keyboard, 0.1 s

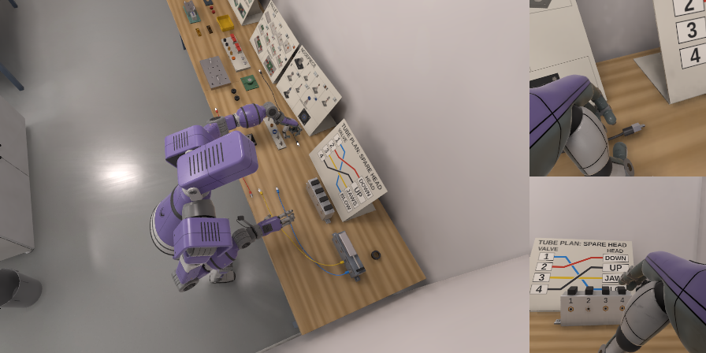R 99 1382 505, 44 63 64, 84 -55 -4, 96, tips 15 -12 123, 21 106 124, 4 106 125, -13 107 122. L 187 1471 994, 15 90 -42, -94 0 -35, 15, tips 17 -25 106, 17 -69 108, 7 -43 74, -10 -40 66. Base. Camera 1514, 2 89 45, 100 -2 0

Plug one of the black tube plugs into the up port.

L> w1
